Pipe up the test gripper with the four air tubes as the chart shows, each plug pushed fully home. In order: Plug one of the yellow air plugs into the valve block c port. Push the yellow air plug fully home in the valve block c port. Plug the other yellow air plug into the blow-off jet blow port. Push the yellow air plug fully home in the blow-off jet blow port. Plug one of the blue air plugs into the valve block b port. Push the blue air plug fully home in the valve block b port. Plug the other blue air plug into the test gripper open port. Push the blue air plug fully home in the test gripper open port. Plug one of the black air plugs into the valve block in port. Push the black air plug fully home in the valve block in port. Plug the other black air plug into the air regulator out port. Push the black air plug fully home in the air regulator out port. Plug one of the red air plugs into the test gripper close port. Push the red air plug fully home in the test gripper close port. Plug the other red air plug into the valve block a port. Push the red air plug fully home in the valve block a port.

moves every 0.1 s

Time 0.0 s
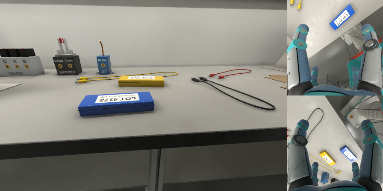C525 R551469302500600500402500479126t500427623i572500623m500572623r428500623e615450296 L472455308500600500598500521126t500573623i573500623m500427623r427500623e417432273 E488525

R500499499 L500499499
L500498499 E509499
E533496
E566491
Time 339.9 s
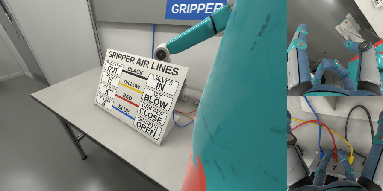C536 R533588378520598494478510597095t500405609i595500609m500514625r486500625e575494352 L423454265500600500554500584050t500532623i573500623m500468623r517500579e410431201 E443535

hold
hold
R502500501
R502500502
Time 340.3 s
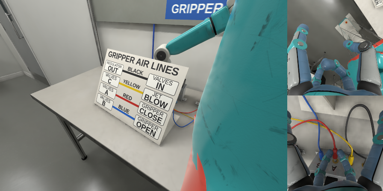C536 R533589378520598494478510597095t500405609i595500609m500514625r486500625e575495352 L423454265500600500554500584050t500532623i573500623m500468623r517500579e410431201 E443535

R502500502
R502500502
R502501502
R503501502
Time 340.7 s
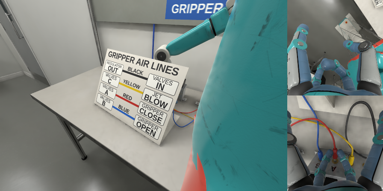C536 R534590379520598494478510597095t500405609i595500609m500514625r486500625e574496351 L423454265500600500554500584050t500532623i573500623m500468623r517500579e410431201 E443535

hold
hold
hold
R500498501
hold
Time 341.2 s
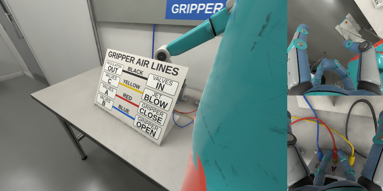C536 R534590380520598494478510597095t500405609i595500609m500514625r486500625e574496351 L423454265500600500554500584050t500532623i573500623m500468623r517500579e410431201 E443535

R500498501
hold
R501499500
hold
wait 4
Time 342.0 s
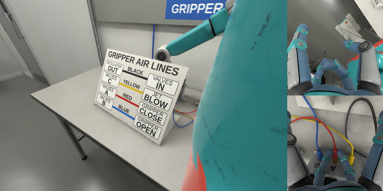C536 R534590380520598494478510597095t500405609i595500609m500514625r486500625e574496351 L423454265500600500554500584050t500532623i573500623m500468623r517500579e410431201 E443535

hold
R502499499
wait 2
R501498500
hold
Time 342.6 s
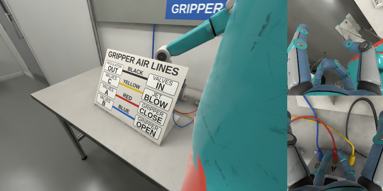C536 R534590380520598494478510597095t500405609i595500609m500514625r486500625e574496351 L423454265500600500554500584050t500532623i573500623m500468623r517500579e410431201 E443535

hold
R501498501
hold
R500497501
